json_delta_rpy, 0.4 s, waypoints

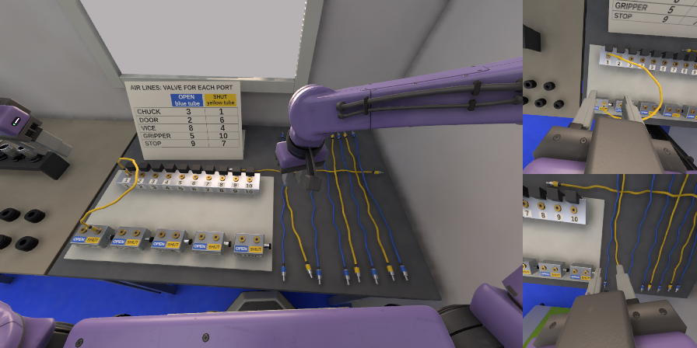R 402 -91 1091, 9 2 -100, 21 -98 0, 25. L 456 474 1161, 25 -3 -97, -16 -99 -1, 47. Base. Camera 123 -3 1488, 60 -2 -80, -3 -100 0

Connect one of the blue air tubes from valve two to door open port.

{"right": {"position": {"x": 0.4, "y": 0.8, "z": -0.2}}, "left": {"position": {"x": -11.7, "y": -153.0, "z": -68.8}, "rotation": {"roll": 0.2, "pitch": 2.3, "yaw": 18.8}}}
